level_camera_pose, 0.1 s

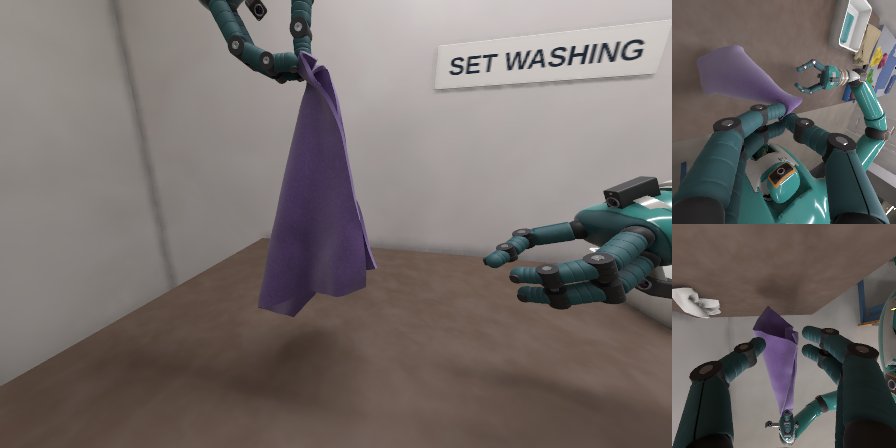R 199 114 228, -88 47 12, -13 0 -99, 40, tips 0 -29 146, 12 28 147, -12 28 147. L -42 -106 269, 60 79 -11, 78 -61 -13, 0, tips 0 7 144, 12 -7 145, -12 -6 145. Base. Head 15 15. Camera 291, 0 26 97, 100 0 0
R550528307412547512487500401040t500500500i500500500m500500500 L490474317560579489578439487000t500500500i500500500m500500500 B500500500 E500500

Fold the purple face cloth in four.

Rt500499500 Lt500488494i500508496m500507497
